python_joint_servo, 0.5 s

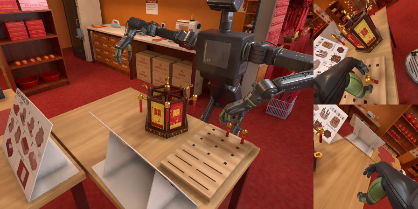R joints 137 80 -118 109 85 -71 30, 462 -396 266, 1 1 -100, 100 -1 1, 53, tips 15 13 124, 24 80 125, 6 81 125, -10 41 66, -22 39 60. L joints 93 82 -106 122 100 -44 -28, 372 260 81, 0 0 -100, -50 87 0, 38, tips 15 -21 124, 23 -73 125, 6 -73 125, -10 -40 66, -21 -39 60. Torso joints 408. Base. Camera 1169 531 626, -63 -59 -50, -68 73 0
right.servo_j([2.386, 1.402, -2.068, 1.900, 1.485, -1.236, 0.520])
right.gripper.move(0.053)
right.move_thumb(0.015, 0.013, 0.124)
right.move_index(0.024, 0.080, 0.125)
right.move_middle(0.006, 0.081, 0.125)
right.move_ring(-0.010, 0.041, 0.066)
right.move_little(-0.022, 0.039, 0.060)
left.servo_j([1.627, 1.437, -1.855, 2.137, 1.746, -0.776, -0.481])
left.gripper.move(0.038)
left.move_thumb(0.015, -0.021, 0.124)
left.move_index(0.023, -0.073, 0.125)
left.move_middle(0.006, -0.073, 0.125)
left.move_ring(-0.010, -0.040, 0.066)
left.move_little(-0.021, -0.039, 0.060)
torso.move(0.408)
base.move(0.000, 0.000, 0.000)

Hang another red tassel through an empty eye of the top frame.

right.move_index(0.024, 0.081, 0.125)
right.move_little(-0.021, 0.039, 0.059)
left.servo_j([1.609, 1.427, -1.863, 2.132, 1.727, -0.753, -0.477])
left.move_thumb(0.015, -0.021, 0.125)
left.move_middle(0.006, -0.074, 0.125)
